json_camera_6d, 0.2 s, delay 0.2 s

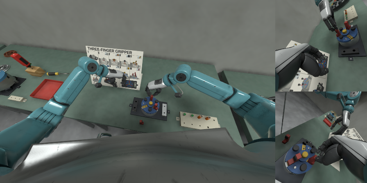R 92 17 577, -1 54 84, -98 -19 10, 9, tips 15 34 124, 24 59 126, 7 59 125. L -118 -46 593, 0 53 85, -87 42 -26, 30, tips 15 -24 124, 24 -70 125, 6 -69 125. Base. Camera 652, 0 -53 -85
{"right": {"position": [0.092, 0.017, 0.577], "rotation": [-0.216, 0.822, -0.526, -0.976, -0.191, 0.104], "gripper": 0.009, "thumb": [0.015, 0.034, 0.124], "index": [0.024, 0.059, 0.126], "middle": [0.007, 0.059, 0.125]}, "left": {"position": [-0.118, -0.046, 0.593], "rotation": [0.494, 0.738, -0.460, -0.870, 0.421, -0.258], "gripper": 0.030, "thumb": [0.015, -0.024, 0.124], "index": [0.024, -0.070, 0.125], "middle": [0.006, -0.069, 0.125]}, "base": [0.000, 0.000, 0.000]}

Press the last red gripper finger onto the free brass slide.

{"right": {"position": [0.080, 0.030, 0.563], "rotation": [0.038, 0.843, -0.537, -0.999, 0.026, -0.031], "gripper": 0.030, "thumb": [0.015, 0.024, 0.124], "index": [0.024, 0.070, 0.126], "middle": [0.007, 0.070, 0.125]}, "left": {"position": [-0.118, -0.047, 0.593], "rotation": [0.494, 0.738, -0.460, -0.870, 0.421, -0.258], "gripper": 0.030, "thumb": [0.015, -0.024, 0.124], "index": [0.024, -0.070, 0.125], "middle": [0.006, -0.070, 0.125]}, "base": [0.000, 0.000, 0.000]}
